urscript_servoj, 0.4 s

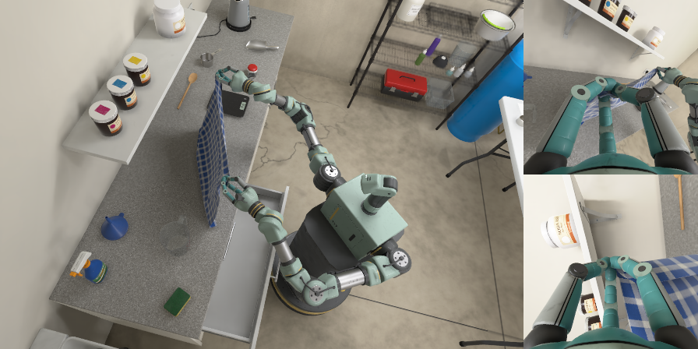R joints 98 111 -58 99 58 -85 -73, 227 -859 1289, 36 -92 -17, 53 35 -77, 0, tips 0 -6 147, 6 2 146, -9 5 147. L joints 93 -9 -64 82 -127 36 -17, 474 -355 1289, 21 -98 -5, -51 -16 85, 3, tips 0 7 146, 9 6 145, 7 -8 145. Torso joints 330. Camera 765 154 2348, -34 -38 -86, -84 53 10
servoj([1.7088, 1.9343, -1.0186, 1.7312, 1.0044, -1.4892, -1.2746]) # right
rq_move(255) # right
set_thumb([0.000, -0.006, 0.147]) # right
set_index([0.006, 0.002, 0.146]) # right
set_middle([-0.009, 0.005, 0.147]) # right
servoj([1.6158, -0.1629, -1.1147, 1.4225, -2.2217, 0.6363, -0.3051]) # left
rq_move(249) # left
set_thumb([0.000, 0.007, 0.146]) # left
set_index([0.009, 0.006, 0.145]) # left
set_middle([0.007, -0.008, 0.145]) # left
set_torso([0.330])

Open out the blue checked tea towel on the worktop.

servoj([1.6616, 2.0974, -1.0851, 1.9355, 1.1497, -1.7039, -1.0731]) # right
rq_move(183) # right
set_thumb([0.000, 0.023, 0.126]) # right
set_index([-0.027, -0.015, 0.115]) # right
set_middle([0.027, -0.016, 0.115]) # right
servoj([1.5285, -0.1255, -1.1585, 1.6126, -2.4476, 0.7350, -0.1717]) # left
rq_move(179) # left
set_thumb([0.000, -0.020, 0.126]) # left
set_index([-0.027, 0.016, 0.115]) # left
set_middle([0.031, 0.019, 0.113]) # left
